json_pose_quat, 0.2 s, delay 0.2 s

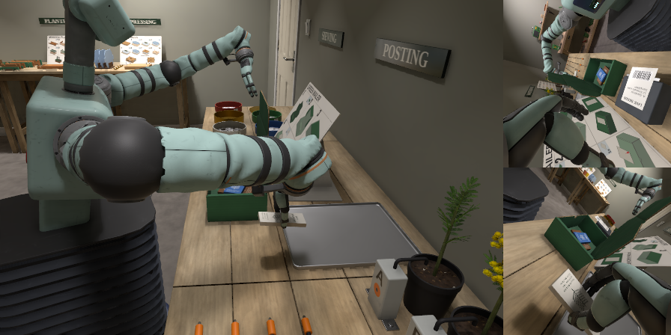R 427 -375 922, 1 -1 -100, 35 94 0, 34, tips 13 15 105, 17 61 105, 3 62 105. L 628 175 1062, 34 -19 -92, 47 88 0, 74, tips 13 4 105, 18 -83 105, 3 -82 105. Base. Camera 113 -863 1318, 40 81 -44, 90 -44 1
{"right": {"position": [0.427, -0.375, 0.922], "rotation": [0.007, 0.178, 0.984, -0.002], "gripper": 0.034, "thumb": [0.013, 0.015, 0.105], "index": [0.017, 0.061, 0.105], "middle": [0.003, 0.062, 0.105]}, "left": {"position": [0.628, 0.175, 1.062], "rotation": [0.194, 0.237, 0.951, -0.050], "gripper": 0.074, "thumb": [0.013, 0.004, 0.105], "index": [0.018, -0.083, 0.105], "middle": [0.003, -0.082, 0.105]}, "base": [0.000, 0.000, 0.000]}

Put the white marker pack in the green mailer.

{"right": {"position": [0.362, -0.320, 0.935], "rotation": [0.001, 0.196, 0.981, 0.002], "gripper": 0.019, "thumb": [0.015, 0.036, 0.100], "index": [0.017, 0.050, 0.102], "middle": [0.004, 0.054, 0.103]}, "left": {"index": [0.018, -0.083, 0.106], "middle": [0.003, -0.083, 0.105]}}
